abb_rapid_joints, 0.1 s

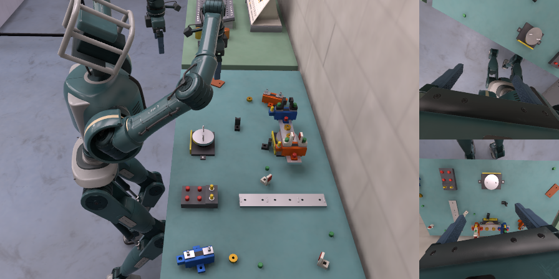R joints 127 12 -86 73 -58 110 -112, 417 -22 409, 0 0 -100, 0 100 0, 110. L joints -1 129 45 120 -35 98 -129, 262 237 377, 0 0 -100, 0 -100 0, 110. Torso joints 405. Base. Camera 135 -1056 1110, 18 69 -70, 97 -24 2
T_ROB_R: MoveAbsJ [126.5,11.9,-86.1,72.6,-57.6,110.1,-112.1], vmax, fine, tool0;
T_ROB_R: g_MoveTo 110.0;
T_ROB_L: MoveAbsJ [-1.2,129.3,44.8,120.1,-34.7,98.1,-128.6], vmax, fine, tool0;
T_ROB_L: g_MoveTo 110.0;
Set_torso [405.0];
Set_base [0.0,0.0,0.0];

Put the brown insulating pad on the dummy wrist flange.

T_ROB_R: MoveAbsJ [126.7,12.2,-85.9,73.3,-57.4,110.0,-111.7], vmax, fine, tool0;
T_ROB_L: MoveAbsJ [-0.9,129.4,44.9,120.3,-34.5,98.1,-128.3], vmax, fine, tool0;
Set_base [33.0,16.7,0.4];
